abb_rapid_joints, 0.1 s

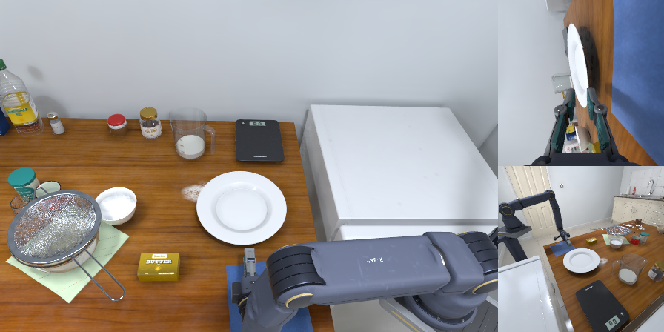R joints -53 75 -1 104 -82 73 91, 479 126 67, 69 -67 -27, -17 22 -96, 19. Camera 219 478 884, 43 -53 -73, -73 -68 6
MoveAbsJ [-53.5,75.0,-0.9,104.2,-82.2,73.4,91.2], vmax, fine, tool0;
g_MoveTo 19.2;

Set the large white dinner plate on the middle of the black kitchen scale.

MoveAbsJ [-54.1,81.0,-0.7,100.3,-84.1,77.5,91.3], vmax, fine, tool0;
